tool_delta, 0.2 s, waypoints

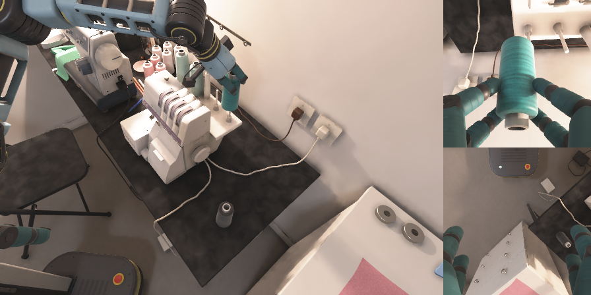R -192 247 -5, 0 100 0, 8 0 100, 112, tips 19 -66 131, 19 66 131, -19 66 131, -19 -66 131. L 52 387 487, 46 83 32, -58 1 81, 31, tips 19 23 130, 19 -24 131, -19 -21 131, -19 21 130. Camera 734, 5 82 58, 100 -7 0

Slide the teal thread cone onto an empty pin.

R500500500500500500500 L499533501493501491485t500489497i500519494m500517494r500484494
